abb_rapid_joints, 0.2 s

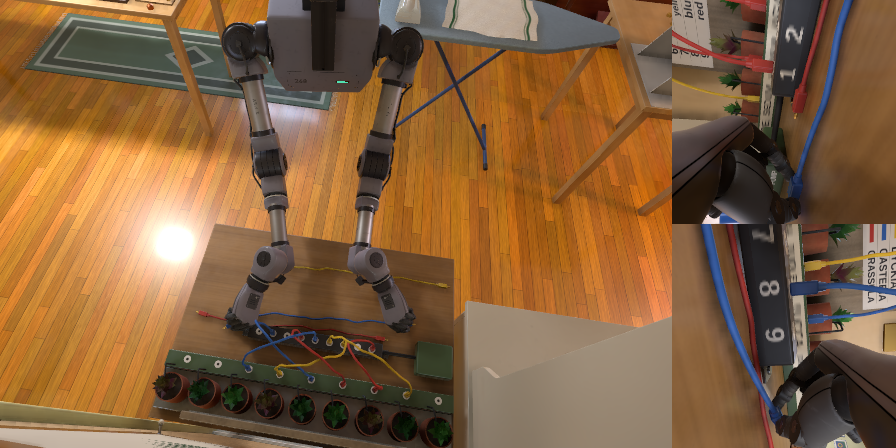R joints 34 -11 44 -72 -40 23, 709 -254 17, 22 -70 -68, 98 14 17, 0, tips 8 40 123, 21 55 126, 5 45 63, -12 43 56, -28 40 51. L joints 35 -11 43 -74 -42 27, 706 257 16, 19 71 -68, -98 10 -18, 6, tips 14 -31 124, 22 -62 125, 5 -43 67, -11 -40 59, -27 -38 55. Torso joints 458. Base. Camera 1007 4 1158, -48 3 -87, 1 100 3
T_ROB_R: MoveAbsJ [34.4,-10.5,43.6,-71.8,-40.3,23.4], vmax, fine, tool0;
T_ROB_R: g_MoveTo 0.0;
T_ROB_R: Set_thumb [8.0,39.6,123.3];
T_ROB_R: Set_index [21.2,55.5,125.8];
T_ROB_R: Set_middle [5.0,45.3,62.5];
T_ROB_R: Set_ring [-11.8,42.9,55.8];
T_ROB_R: Set_little [-27.8,40.2,50.9];
T_ROB_L: MoveAbsJ [34.6,-10.5,42.7,-73.8,-42.0,26.7], vmax, fine, tool0;
T_ROB_L: g_MoveTo 6.2;
T_ROB_L: Set_thumb [13.7,-31.3,124.3];
T_ROB_L: Set_index [21.8,-61.8,125.3];
T_ROB_L: Set_middle [5.0,-43.3,67.3];
T_ROB_L: Set_ring [-11.5,-40.5,59.3];
T_ROB_L: Set_little [-27.2,-38.1,54.7];
Set_torso [457.6];
Set_base [0.0,0.0,0.0];

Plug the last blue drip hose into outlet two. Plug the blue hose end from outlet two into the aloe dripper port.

T_ROB_R: Set_thumb [18.0,61.5,114.3];
T_ROB_R: Set_index [19.3,31.8,113.9];
T_ROB_R: Set_middle [5.0,44.5,63.0];
T_ROB_R: Set_ring [-11.6,42.5,56.1];
T_ROB_R: Set_little [-27.6,40.3,50.9];
T_ROB_L: Set_thumb [14.7,-30.9,124.3];
T_ROB_L: Set_index [21.5,-61.9,125.3];
T_ROB_L: Set_middle [5.0,-43.3,73.0];
T_ROB_L: Set_ring [-11.5,-40.0,64.9];
T_ROB_L: Set_little [-27.3,-37.2,57.8];
Set_base [0.0,-0.1,0.0];
